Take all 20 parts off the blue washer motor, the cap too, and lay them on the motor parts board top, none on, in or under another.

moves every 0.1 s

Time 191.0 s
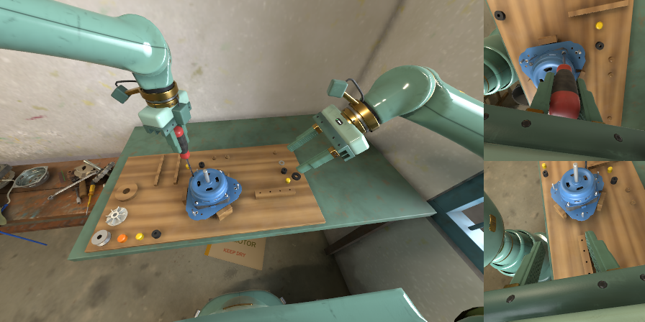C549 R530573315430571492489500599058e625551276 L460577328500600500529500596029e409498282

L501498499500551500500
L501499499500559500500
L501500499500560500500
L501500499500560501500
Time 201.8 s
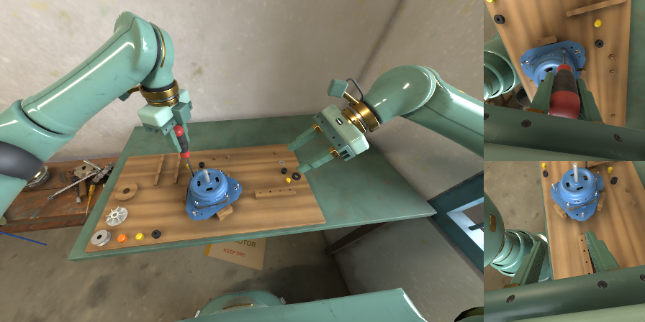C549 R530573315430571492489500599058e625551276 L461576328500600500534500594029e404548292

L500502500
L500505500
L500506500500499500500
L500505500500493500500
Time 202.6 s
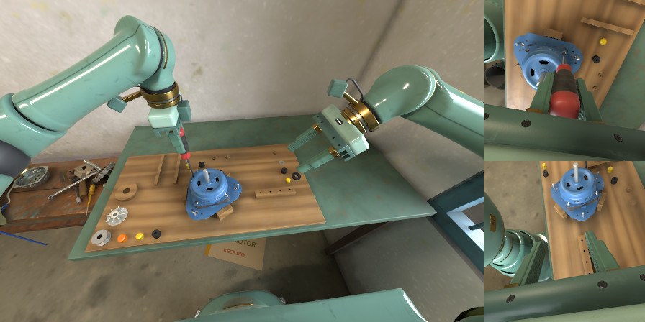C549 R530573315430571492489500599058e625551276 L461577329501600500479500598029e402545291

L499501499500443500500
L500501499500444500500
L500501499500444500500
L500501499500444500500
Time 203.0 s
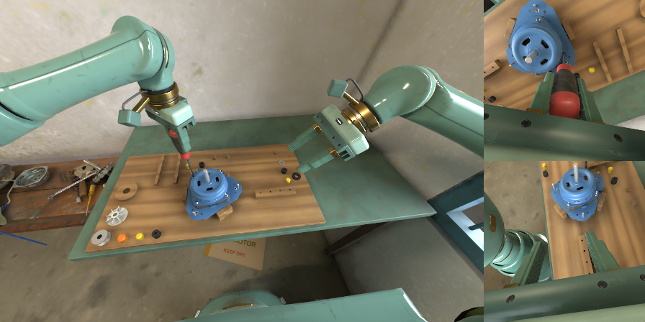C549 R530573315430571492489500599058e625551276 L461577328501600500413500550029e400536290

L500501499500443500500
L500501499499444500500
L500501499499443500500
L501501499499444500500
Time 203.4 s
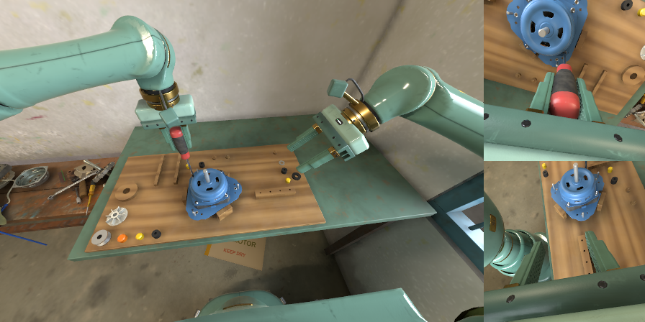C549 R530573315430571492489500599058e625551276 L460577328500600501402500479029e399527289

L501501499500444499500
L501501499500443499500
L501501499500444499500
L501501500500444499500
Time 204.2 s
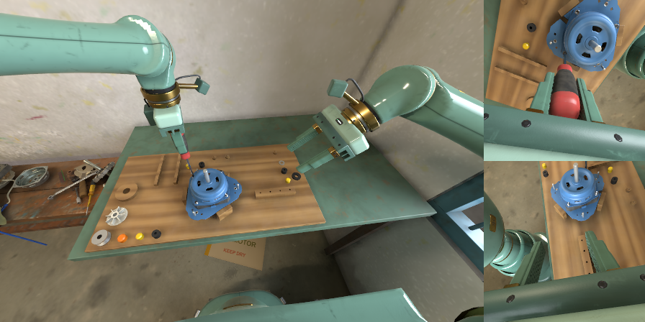C549 R530573315430571492489500599058e625551276 L461577328499600500541500409029e403511286

L501501500501444499500
L501501500501444499500
L501501501500444499500
L500500501500444499500
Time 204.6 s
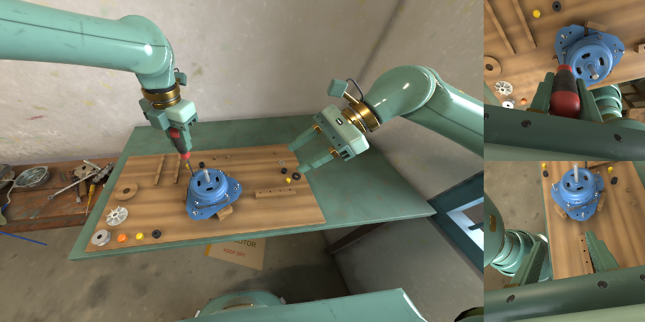C549 R530573315430571492489500599058e625551276 L461577329499600499595500469029e407503284

L500500500501444499500
L501501500501443500500
L501501500501444500500
L501501500501444500500
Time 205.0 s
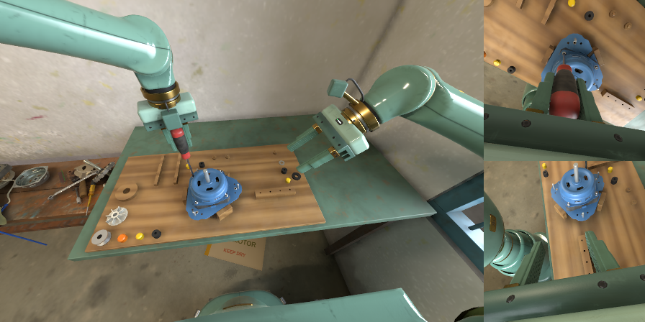C549 R530573315430571492489500599058e625551276 L460577329499600499586501551029e412495282

L500501500501444499500
L500501500501444499500
L500501500501448500500
L501501500500468500500
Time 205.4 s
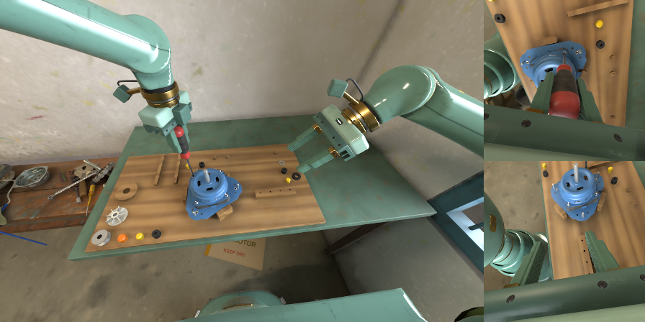C549 R530573315430571492489500599058e625551276 L460577329500600499527501596029e419488279

L501501500501488500500
L500501500501498500500
hold
L500499500500501500500
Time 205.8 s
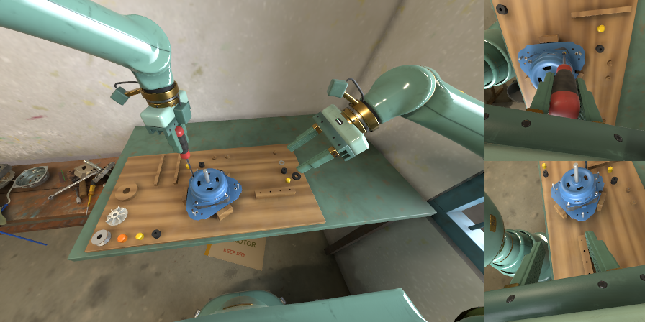C549 R530573315430571492489500599058e625551276 L460577329500600499521501598029e421487278

L501497500500508500500e492504501
L501494500501518500500e482512504
L501496499500535499500e467529510
L500498499500551500500e462542514
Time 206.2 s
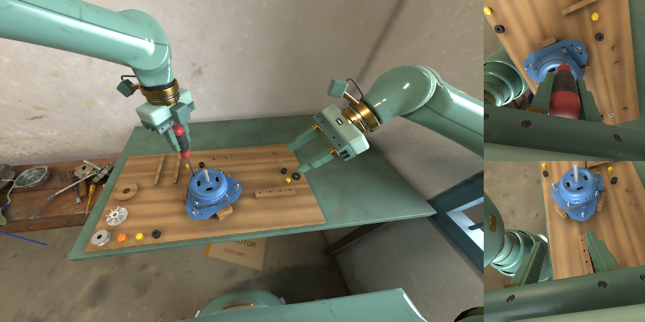C549 R530573315430571492489500599058e625551276 L461576328500600499548500588029e413493280

L499500500500558500500
L499500500500559500500
L501499499500560500500
L501499499500561500500
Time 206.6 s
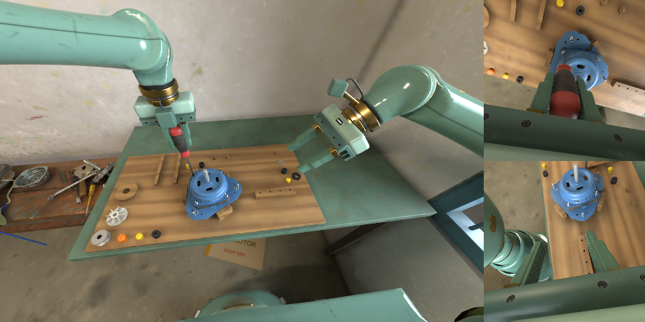C549 R530573315430571492489500599058e625551276 L461575329500600500598500519029e404507284

L500500499500560501500
L500501499500560501500
L500500498500560500500
L500500498500560500500
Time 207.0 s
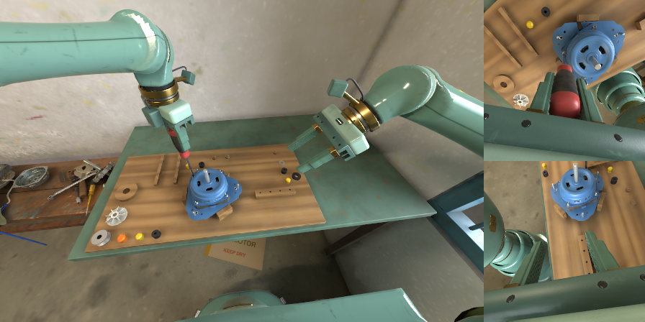C549 R530573315430571492489500599058e625551276 L461575328500600500568500427029e401516286

L500500499500561500500
L499500500500560501500
L499499500500559501500
L500499499500560501500
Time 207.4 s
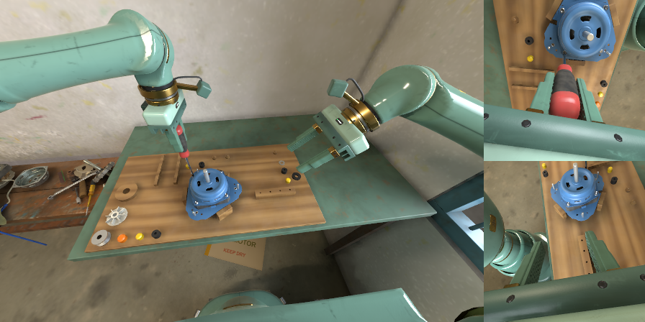C549 R530573315430571492489500599058e625551276 L461575328500600500486500401029e400525288

L500500499500560500500
L500500499500561500500
L499500499500561500500
L500500500500561501500
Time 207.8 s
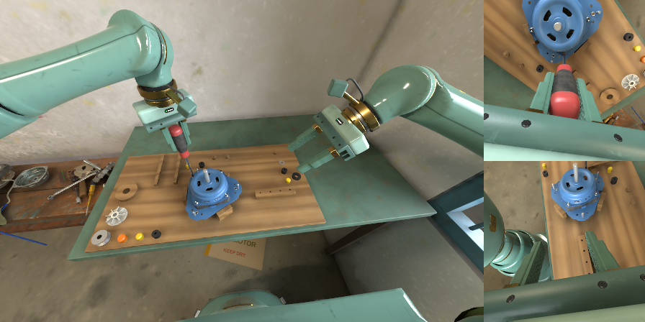C549 R530573315430571492489500599058e625551276 L460575328500600500413500450029e400533289

L500500500500560501500
L500500500500559500500
L500499499500561500500
L500499500500561500500e504510502
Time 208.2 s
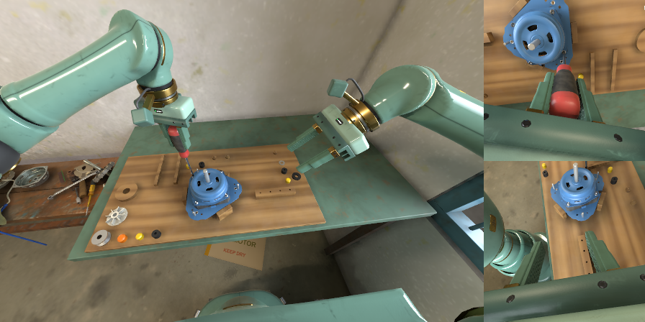C549 R530573315430571492489500599058e625551276 L460575328501600500407500536029e401542291

L501500500500560501500e502501501
L501500500500560501500e502500501
L500499499500560500500e500500500
L500499499499560500500
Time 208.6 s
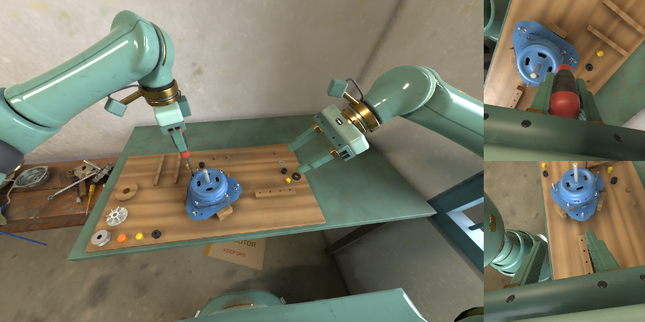C549 R530573315430571492489500599058e625551276 L460576328500600500459500591029e402542291

L500499500499560500500
L501500500500557500500
L501500500500536500500
L500500499500513501500
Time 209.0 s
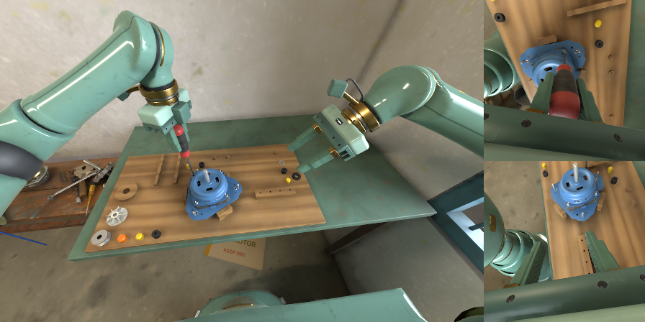C549 R530573315430571492489500599058e625551276 L461576329500600500534500594029e404548292

L500499499
hold
hold
L500501500
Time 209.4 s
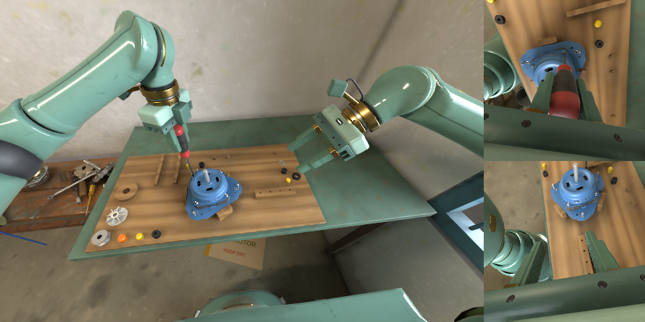C549 R530573315430571492489500599058e625551276 L461576328500600500534500594029e404548292

L499502500
L499505500
L500507499500499500500
L500505500500493500500
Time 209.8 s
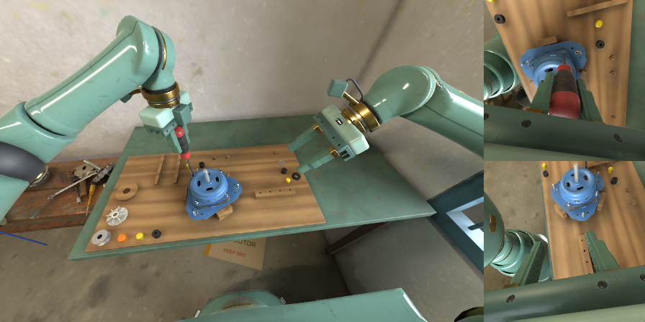C549 R530573315430571492489500599058e625551277 L461577329500600500532500595029e404549292

L499502500500484500500
L499501500501468500500
L499501499501452500500
L499501499501444500500
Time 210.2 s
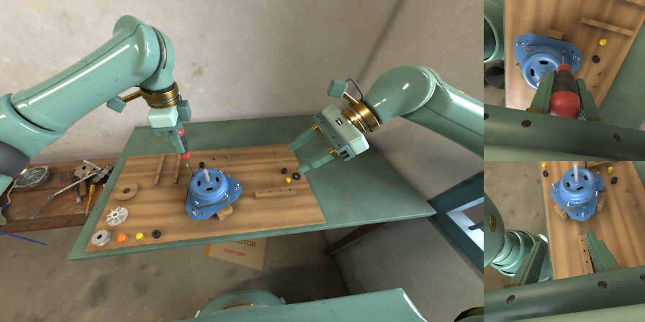C549 R530573315430571492489500599058e625551276 L460577328501600500479500598029e402545291

L499501499500444500500
L499501500500443500500
L500501499500443500500
L500501499500444500500
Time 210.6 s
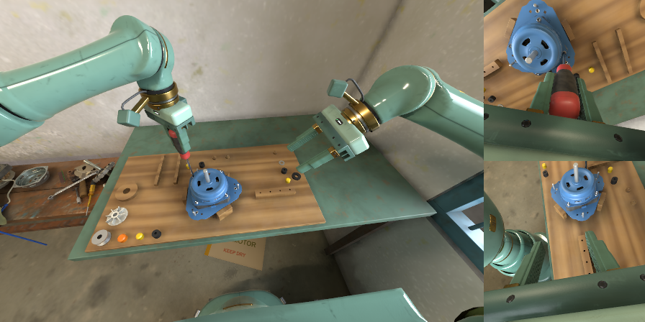C549 R530573315430571492489500599058e625551276 L460577328501600501413500549029e400536290

L500501499500444500500
L500501499499444500500
L501501499499443500500
L501501499499443500500
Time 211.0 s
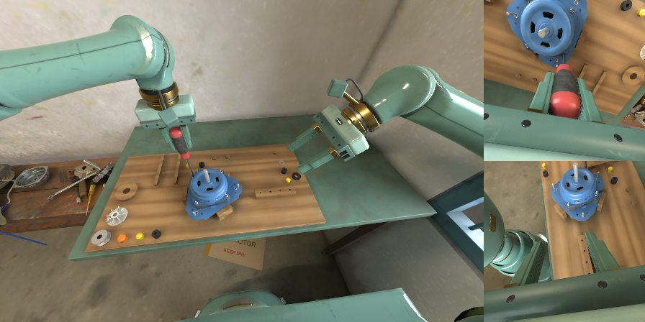C549 R530573315430571492489500599058e625551276 L460577328500600501402500479029e399527289

L501501499500444500500
L501501499500443499500
L501501500500444499500
L501501500500444499500
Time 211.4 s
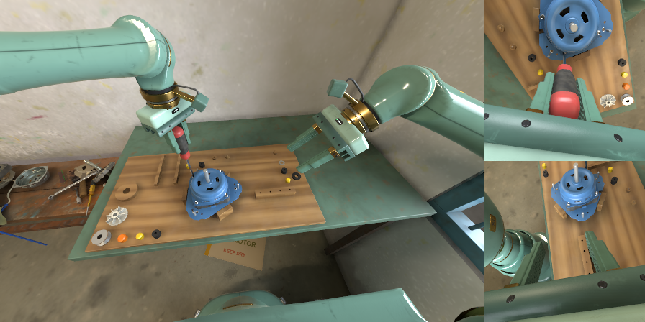C549 R530573315430571492489500599058e625551276 L461577328500600500459500409029e400519287

L501501500500444499500
L501501500500444499500
L501500500500443499500
L501500500500444500500
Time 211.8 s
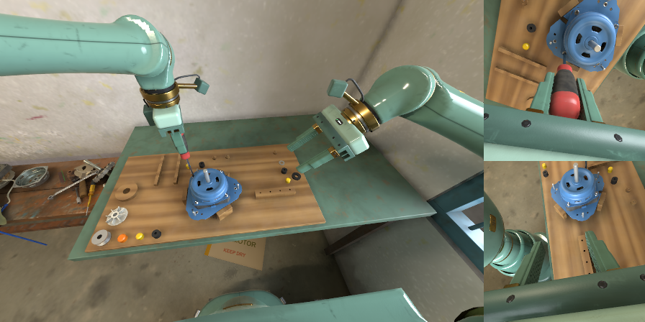C549 R530573315430571492489500599058e625551276 L461577328500600500541500409029e402511285

L501501500500444500500
L500501500500444499500
L500500500501443499500
L500500500500444500500
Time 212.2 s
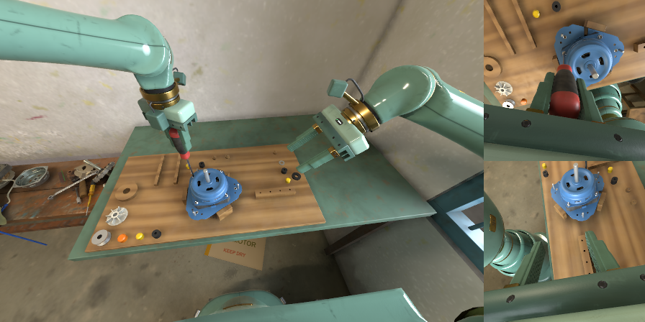C549 R530573315430571492489500599058e625551276 L461577328500600500595500470029e406503284

L501500501500444500500
L500501500500444500500
L500501500501444500500
L500501500501444500500
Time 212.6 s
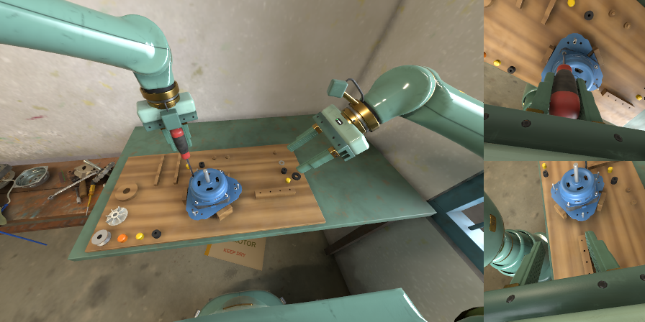C549 R530573315430571492489500599058e625551276 L460577329500600499586501550029e412495281

L500500500500444500500
L500501500500444500500
L500501500501447500500
L500501500501467500500
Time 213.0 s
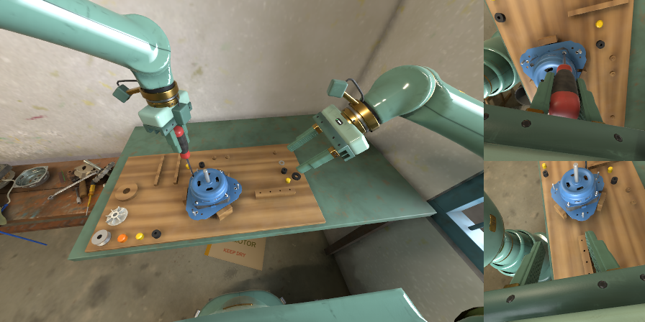C549 R530573315430571492489500599058e625551276 L460577329500600499526501597029e419488279

L500501500
hold
hold
hold
L500497500500507500500e492504501
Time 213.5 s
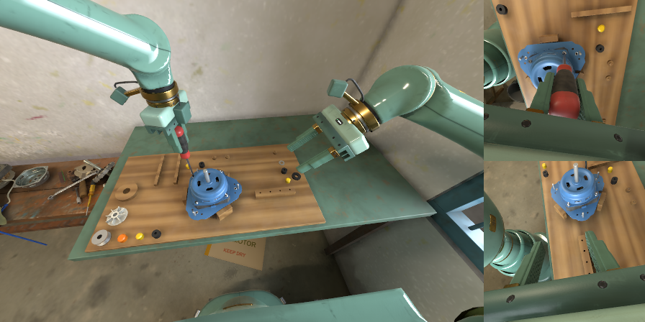C549 R530573315430571492489500599058e625551276 L460577329500600499522501598029e420487278

L500494500500517500500e482511503
L501495499500536500500e467529510
L500498499500552500500e462542514
L499500500501558500500
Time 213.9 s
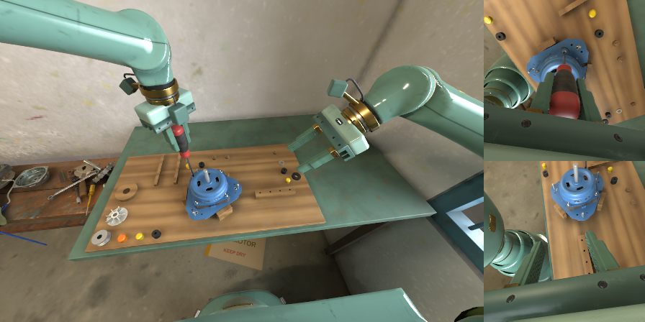C549 R530573315430571492489500599058e625551276 L461575328500600499556501583029e409498282

L499500500500560500500
L501499499500561500500
L501499499500560500500
L500500499500560500500
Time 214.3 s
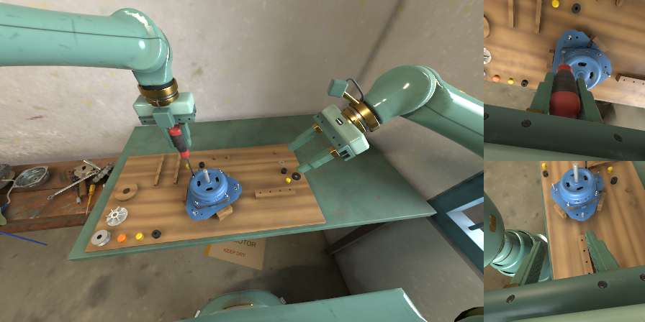C549 R530573315430571492489500599058e625551276 L461575328500600500600500497029e403509285

L500500499500561501500
L500500499500560501500
L500500499500560500500
L500500499500560500500
